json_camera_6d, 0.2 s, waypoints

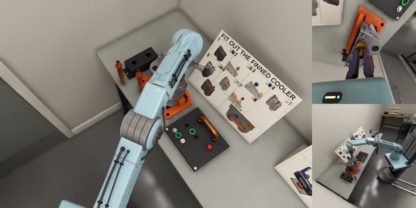R 102 -118 982, 0 42 91, -28 87 -40, 11. Base. Camera 1081, 0 -42 -91
{"arm": {"position": [0.102, -0.118, 0.982], "rotation": [0.959, 0.258, -0.116, -0.283, 0.872, -0.400], "gripper": 0.011}, "base": [0.000, 0.000, 0.000]}

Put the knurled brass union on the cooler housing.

{"arm": {"position": [0.100, -0.116, 0.984], "rotation": [0.959, 0.262, -0.109, -0.283, 0.870, -0.403], "gripper": 0.000}, "base": [0.000, 0.000, 0.000]}
